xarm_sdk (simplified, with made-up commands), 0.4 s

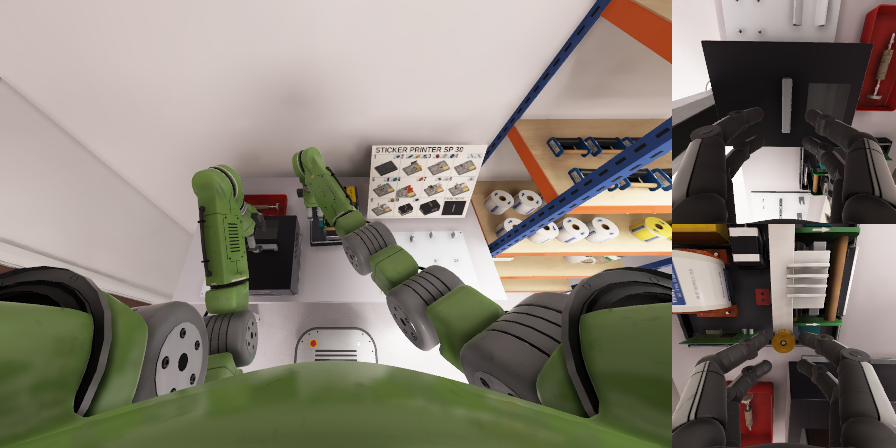R 568 79 107, 0 0 -100, -100 -8 0, 32, tips 19 -24 146, 18 24 146, -18 23 147, -18 -23 147. L 409 253 202, 0 0 -100, 100 0 0, 46, tips 18 31 147, 18 -31 147, -18 -31 146, -18 31 147. Base. Head 0 60. Camera 100 2 827, 50 0 -87, 0 -100 0
right.set_servo_cartesian([568.3, 78.8, 106.8, 179.9, -0.2, -85.7])
right.set_gripper_position(215)
right.move_thumb(18.6, -24.0, 146.1)
right.move_index(18.4, 23.9, 146.3)
right.move_middle(-18.4, 23.4, 146.9)
right.move_ring(-18.4, -23.0, 146.7)
left.set_servo_cartesian([408.6, 253.0, 201.9, 179.9, 0.0, 90.2])
left.set_gripper_position(310)
left.move_thumb(18.5, 31.0, 146.6)
left.move_index(18.4, -31.1, 146.6)
left.move_middle(-18.4, -31.3, 146.4)
left.move_ring(-18.4, 31.2, 146.6)
base.move(0.0, 0.0, 0.0)
head.move(0.1, 60.0)

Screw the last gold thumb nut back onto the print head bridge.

right.set_servo_cartesian([563.4, 77.7, 107.4, 179.9, -0.1, -68.2])
right.set_gripper_position(214)
right.move_thumb(18.6, -23.9, 146.1)
right.move_index(18.4, 23.8, 146.0)
right.move_middle(-18.4, 22.6, 146.9)
right.move_ring(-18.4, -23.2, 146.7)
left.set_servo_cartesian([408.7, 253.1, 201.8, 179.9, 0.0, 90.2])
left.set_gripper_position(312)
left.move_thumb(18.5, 30.3, 146.5)
left.move_index(18.4, -30.6, 146.0)
left.move_middle(-18.4, -31.6, 146.4)
left.move_ring(-18.4, 31.6, 146.5)
base.move(-0.1, 0.1, 0.0)
